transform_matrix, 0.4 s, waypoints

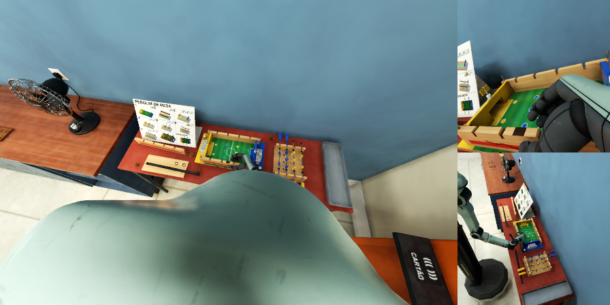R 482 142 77, -14 83 -54, 99 16 0, 36, tips 19 29 149, 27 83 150, 5 83 150, -16 84 145. Base. Head 20 62. Camera 90 22 985, 44 16 -88, 34 -94 0
matrix: -0.089 0.986 -0.138 0.482 0.536 0.164 0.828 0.142 0.840 0.000 -0.543 0.077; gripper: 0.036; thumb: 0.019 0.029 0.149; index: 0.027 0.083 0.150; middle: 0.005 0.083 0.150; ring: -0.016 0.084 0.145
base: 0.000 0.000 0.000
head: 0.350 1.083

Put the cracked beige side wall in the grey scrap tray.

matrix: -0.088 0.987 -0.138 0.481 0.538 0.164 0.827 0.142 0.838 -0.002 -0.545 0.061; thumb: 0.020 0.029 0.148; index: 0.027 0.083 0.149
